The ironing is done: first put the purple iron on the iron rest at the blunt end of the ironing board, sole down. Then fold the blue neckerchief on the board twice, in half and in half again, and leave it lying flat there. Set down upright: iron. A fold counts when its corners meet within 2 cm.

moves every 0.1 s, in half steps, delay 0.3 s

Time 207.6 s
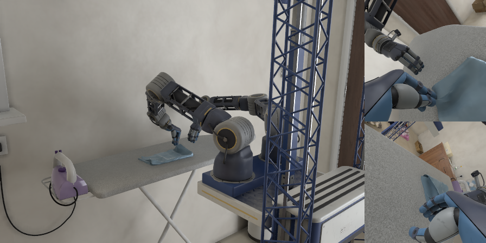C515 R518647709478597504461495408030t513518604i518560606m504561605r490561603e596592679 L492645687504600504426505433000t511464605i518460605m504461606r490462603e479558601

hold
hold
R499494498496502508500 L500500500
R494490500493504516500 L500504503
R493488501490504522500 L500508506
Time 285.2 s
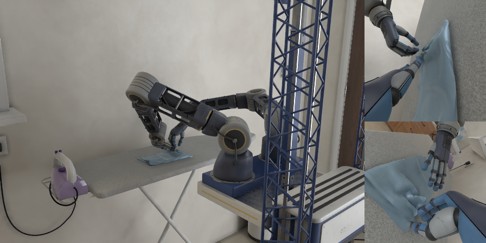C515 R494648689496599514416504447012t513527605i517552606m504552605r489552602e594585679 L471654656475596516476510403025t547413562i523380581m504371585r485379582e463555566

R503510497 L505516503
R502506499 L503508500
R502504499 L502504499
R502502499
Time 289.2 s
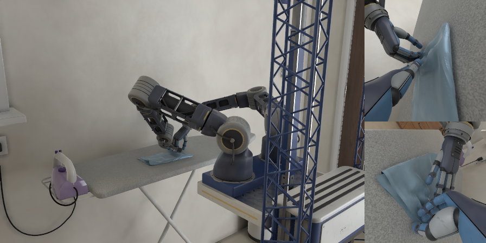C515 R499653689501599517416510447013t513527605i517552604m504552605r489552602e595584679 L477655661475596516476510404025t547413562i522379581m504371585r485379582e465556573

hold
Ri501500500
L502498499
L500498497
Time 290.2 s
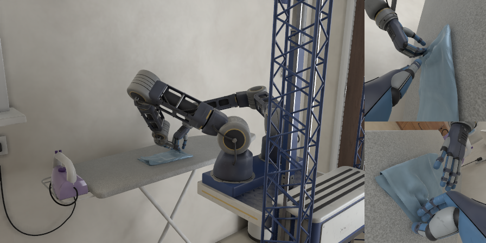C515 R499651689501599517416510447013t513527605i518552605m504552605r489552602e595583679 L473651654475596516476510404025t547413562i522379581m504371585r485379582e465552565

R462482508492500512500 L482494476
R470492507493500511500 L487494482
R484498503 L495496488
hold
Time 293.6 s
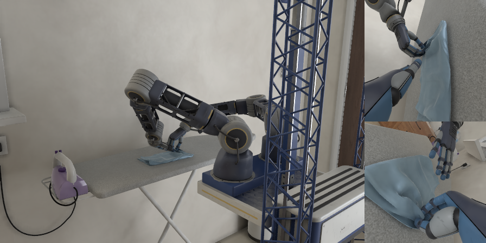C515 R491653687487599508416493447002t513535602i518549604m504551604r489549602e594593679 L467649646475596516476510403025t547413562i522379581m504371585r485379582e464550556

Rt501503499i500497499
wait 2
R499496496t500502500i500498500
R496494495t500497501i500500501m500501500r500502500
R495490494t500493502i500503501m500502501r500504500
R493484495t500487502i500508501m500507501r500510500
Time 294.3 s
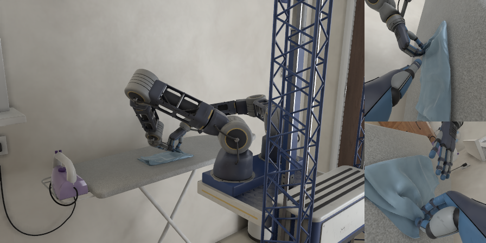C515 R491653687487599508416493447000t513536602i518548604m504549604r489547602e594593679 L467649646475596516476510403025t547413562i522379581m504371585r485379582e464550556

R494478500t500487502i500509501m500509501r500510500
R498474507i500507500
R500472518m500503500
R501476526
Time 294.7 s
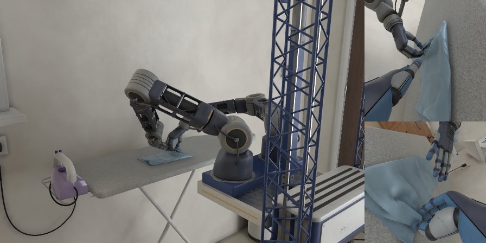C515 R489651687487599508416493447014t513527604i518554605m504554605r489554602e593592679 L467649646475596516476510403025t547413562i522379581m504371585r485379582e464550556

R501486517
hold
hold
hold
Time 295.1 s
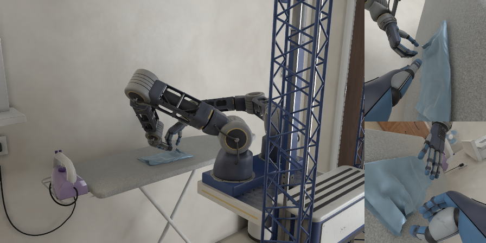C515 R489646691487599508416493447025t513521605i518558605m504558605r489559602e592590679 L467649646475596516476510403025t547413562i522379581m504371585r485379582e464550556

R516510497495500510500
R527522495490500516500
R528524492490500516500
R521522490492500512500
R513518494e520534496
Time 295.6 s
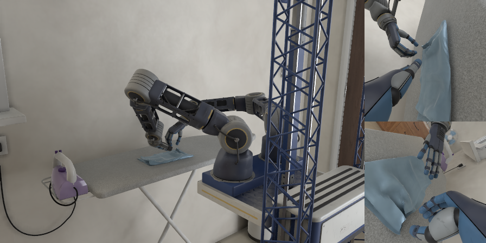C515 R490647691484599506416490447025t513521605i518559605m504558605r489559602e594592679 L467649646475596516476510404025t547413562i522379581m504371585r485379582e464550556

R506512495500500500500
R500508494503500495500
R499506496507500489500
R499506496508500488500t500499500
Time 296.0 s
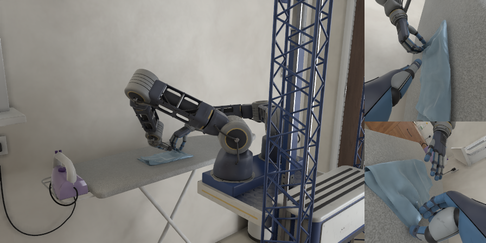C515 R495653689476597501417480448025t513521605i518559605m504558605r489559602e602601679 L467649646475596516476510403025t547413562i522379581m504371585r485379582e464550556

R499506496508500488500t500501500r500497500
R497504497t501506499i500498500m500499500r500494500
R497504497t501510498i500496499m500498499r500495500
R496504495t501512497i500495499m500497499
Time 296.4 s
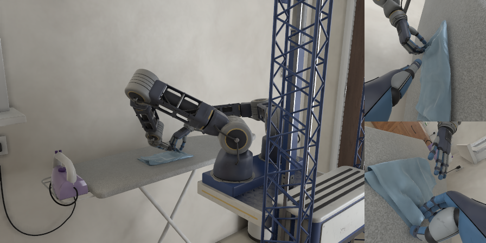C515 R495653689482598505416487447025t512521604i518559605m504558605r489559602e600597679 L467649646475596516476510404025t547413562i522379581m504371585r485379582e464550556

R496502495498500501500t501509498i500495499m500497499
Rr500499500
R500502497498500504500m500498500
R499502496497500505500t500502500i500497500m500498500r500498500
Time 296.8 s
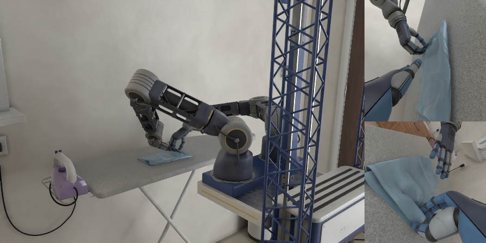C515 R494653689484599506416490447012t513531602i518554604m504556604r489553602e598596679 L467649646475596516476510403025t547413562i522379581m504371585r485379582e464550556

R497502497495500507500t500503499
R499502498495500510500i500498500m500498500r500498500
R502500499493500511500t500503499i500498500m500498500r500498500
hold
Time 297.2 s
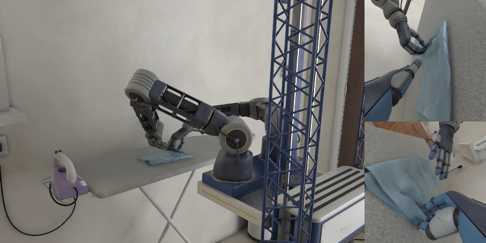C515 R493654688482598505416487447007t513534602i518552604m504554604r489552602e598597679 L467649646475596516476510403025t547413562i522379581m504371585r485379582e464550556

hold
Rt501503499i500498499m500499500r500499500
hold
Rr500499500
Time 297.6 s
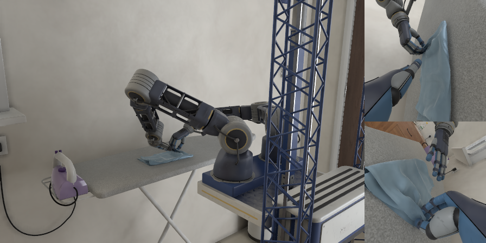C515 R493654688476597501417479448004t513535602i518550604m504551604r489550602e600602679 L467649646475596516476510403025t547413562i522379581m504371585r485379582e464550556

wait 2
R497498497t500501500i500499500
R496494495t500497502i500501501m500501501
R495490494
R493486495t500497501
R493476498505500493500t500496501i500502501m500502500r500502500
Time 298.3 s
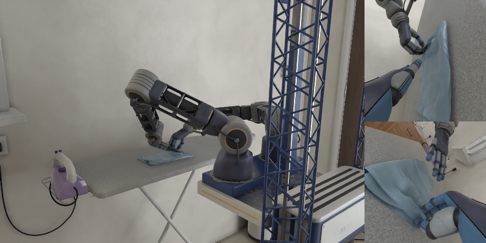C515 R492653688476597501417480448003t513535602i518550604m504551604r489549602e600601679 L467649646475596516476510403025t547413562i522379581m504371585r485379582e464550556

R494470502510500487500t500491501i500505501m500505500r500507500
R492472512510500484500t500489501i500507500m500506500r500509500
R491476523510500484500r500508500
R493484516508500491500i500503500
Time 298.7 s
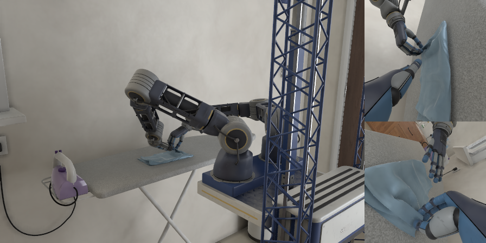C515 R490649688481598504416486447012t513529604i518553605m504554605r489551602e597595679 L467649646475596516476510403025t547413562i522379581m504371585r485379582e464550556

hold
Rt500499500
R502498499
R502494499t500494500i500506500m500506500r500505500 L502496499
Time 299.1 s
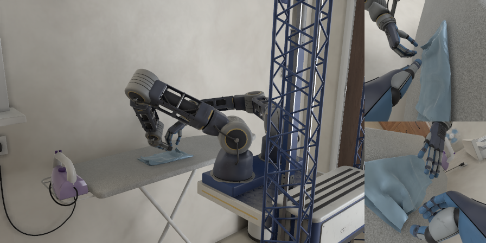C515 R489646691488599509416495447025t513521604i518558605m504558605r489559602e592589679 L467649646475596516476510404025t547413562i522379581m504371585r485379582e464550556

R504478499t500482500i500517500m500518500r500516500e503494500 L500480497
R507458499r500516500e506486500 L500458497
R515434503e513472500 L499436493
R525418508 L497420487
R537414513 L495412481
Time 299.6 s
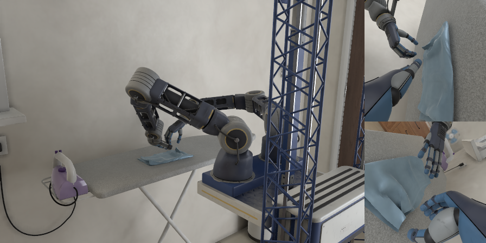C515 R490642691488599509416495447052t513507605i518572606m504572605r489572602e593587679 L467645646475596516476510403025t547413562i522379581m504371585r485379582e466546555

R545418517 L492412478
R552424519 L490416472
R558430519 L489418468
R559438521e542482494 L489424465
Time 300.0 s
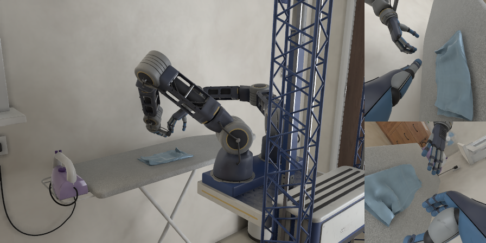C515 R496626694488599509415495447060t513503604i518575605m504576605r489576602e597580678 L466629643475596516476510404025t547413562i522379581m504371585r485379582e474534552

R555444519 L487432466
R544460515 L488450471e540472479
R532472510 L492466478
R517486504 L498482488
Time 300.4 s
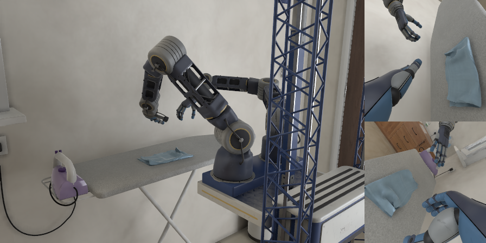C515 R510610699488599509416494447060t513503604i518575605m504576605r489576602e609572676 L463610635475596516476510403025t547413562i522379581m504371585r485379582e489520542

R506494500
L502498499
hold
hold
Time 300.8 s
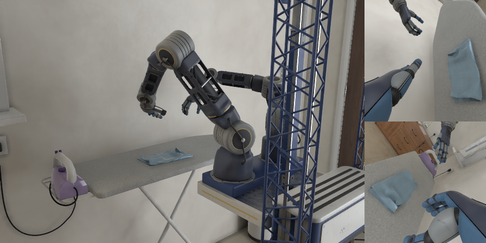C515 R514607700488599509416495447060t513503604i518575605m504576605r489576602e611571676 L462606633475596516476510404025t547413562i522379581m504371585r485379582e493517540

hold
hold
hold
hold
